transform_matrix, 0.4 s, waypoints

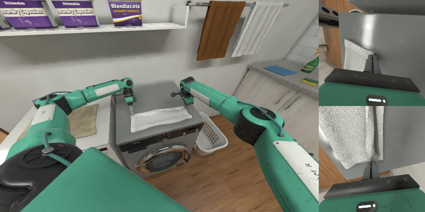R 731 143 897, 19 -5 -98, 71 70 11, 3. L 502 459 879, -35 -33 -88, 63 61 -48, 3. Head 28 42. Camera 130 43 1426, 65 35 -67, 47 -88 0
right matrix: -0.678 0.709 0.193 0.731 0.715 0.697 -0.049 0.143 -0.170 0.105 -0.980 0.897; gripper: 0.003
left matrix: -0.694 0.631 -0.348 0.502 0.720 0.608 -0.333 0.459 0.002 -0.482 -0.876 0.879; gripper: 0.003
head: 0.489 0.734

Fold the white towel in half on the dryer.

right matrix: -0.678 0.709 0.195 0.731 0.715 0.697 -0.048 0.143 -0.170 0.107 -0.980 0.897; gripper: 0.043
left matrix: -0.693 0.630 -0.349 0.502 0.721 0.608 -0.333 0.458 0.003 -0.482 -0.876 0.880; gripper: 0.000
head: 0.479 0.745
